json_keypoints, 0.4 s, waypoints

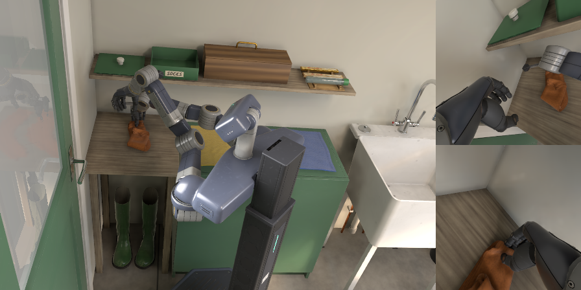R 754 -187 852, -1 1 -100, 87 -49 -2, 7, tips 15 33 124, 21 53 126, 4 57 126, -13 57 121, -28 57 109. L 588 16 1100, 0 0 -100, -100 0 0, 38, tips 15 -20 124, 21 -73 125, 4 -73 125, -13 -74 122, -28 -75 109. Base. Camera -534 1057 2098, 43 -67 -60, -79 -61 12
{"right": {"points": [755.9, -188.0, 971.5, 742.7, -180.4, 851.8, 766.2, -193.7, 851.4], "thumb": [15.4, 33.1, 124.1], "index": [21.4, 53.4, 125.8], "middle": [3.8, 56.8, 125.6], "ring": [-12.7, 57.2, 121.5], "little": [-27.9, 57.1, 109.3]}, "left": {"points": [587.5, 15.3, 1220.5, 558.6, 15.8, 1100.4, 616.6, 15.8, 1100.5], "thumb": [15.2, -20.0, 124.2], "index": [20.8, -73.0, 125.0], "middle": [3.9, -73.1, 125.1], "ring": [-12.5, -73.8, 121.6], "little": [-27.7, -75.3, 109.1]}, "base": [0.0, 0.0, 0.000]}

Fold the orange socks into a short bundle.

{"right": {"points": [752.3, -187.2, 966.7, 742.3, -181.8, 846.8, 759.7, -191.6, 846.6], "thumb": [15.5, 41.1, 124.7], "index": [20.7, 50.0, 125.3], "middle": [3.7, 47.6, 125.1], "ring": [-12.7, 49.3, 121.6], "little": [-28.0, 49.0, 109.3]}, "left": {"points": [588.0, 15.0, 1220.2, 559.1, 15.6, 1100.2, 617.1, 15.6, 1100.2], "thumb": [15.3, -19.7, 123.7], "index": [20.7, -73.4, 125.2], "middle": [3.8, -73.7, 124.8], "little": [-27.9, -74.6, 109.3]}, "base": [0.0, 0.2, 0.000]}
